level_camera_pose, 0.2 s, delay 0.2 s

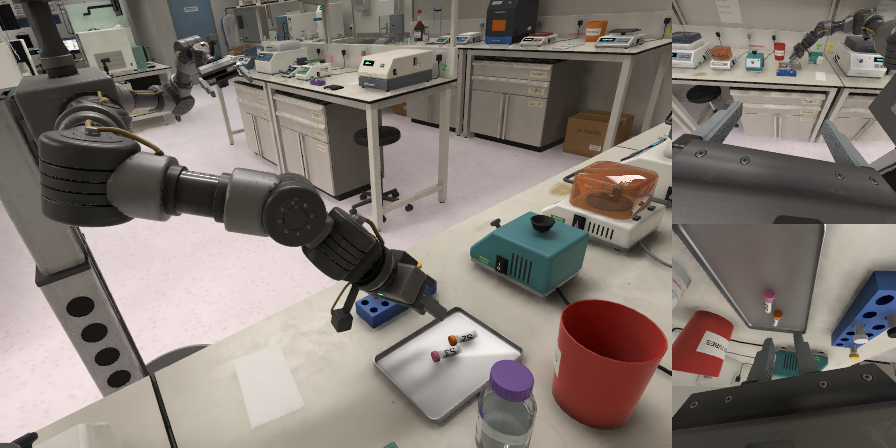R 103 433 480, 62 77 19, -60 30 74, 27. L -332 184 1234, 52 33 -79, -85 17 -49, 110. Camera 512, -5 48 87, 99 10 0
R526608370562577519440530574027 L417546559552533421415517451110

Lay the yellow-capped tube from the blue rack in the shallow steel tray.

R525603385556582511417556500027
